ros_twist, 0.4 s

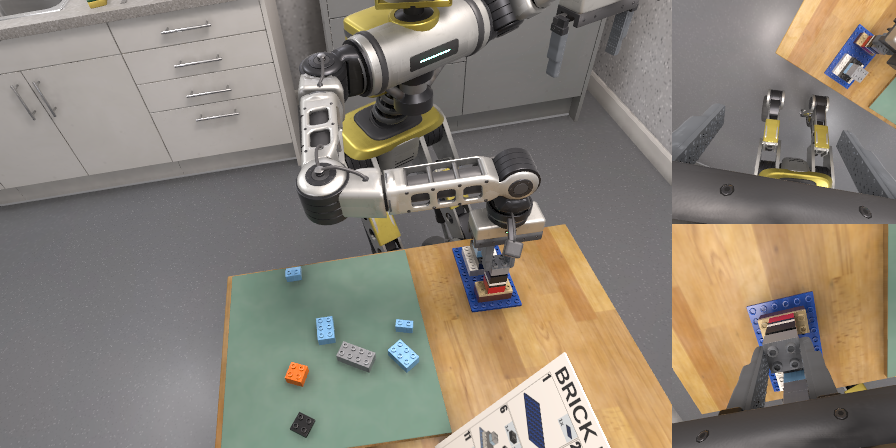R 466 -117 109, 0 0 -100, -41 -91 0, 30. L 370 105 386, 0 0 -100, -9 -100 0, 110. Base. Camera 851 -563 823, -65 25 -72, 48 87 -13

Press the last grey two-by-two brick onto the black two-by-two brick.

right_twist: {linear: {x: 0.000, y: 0.000, z: -0.025}, angular: {x: 0.00, y: 0.00, z: 0.00}}
right_gripper: {position: 0.000}
left_twist: {linear: {x: 0.000, y: 0.000, z: 0.000}, angular: {x: 0.00, y: 0.00, z: 0.00}}
left_gripper: {position: 0.110}
cmd_vel: {linear: {x: 0.000, y: 0.000}, angular: {z: 0.000}}
